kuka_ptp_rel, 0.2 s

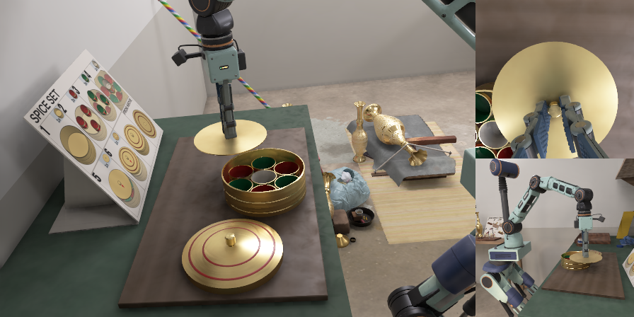R joints 12 38 -25 76 16 68 -47, 544 -271 123, 1 -1 -100, 14 -99 1, 16. Torso joints 258. Camera 529 645 567, 0 -87 -50, -99 7 -12

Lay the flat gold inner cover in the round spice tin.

PTP_REL {A1 -4.34, A2 -5.83, A3 -0.27, A4 10.10, A5 -1.60, A6 -4.50, A7 2.32}
GRIP(0.0)
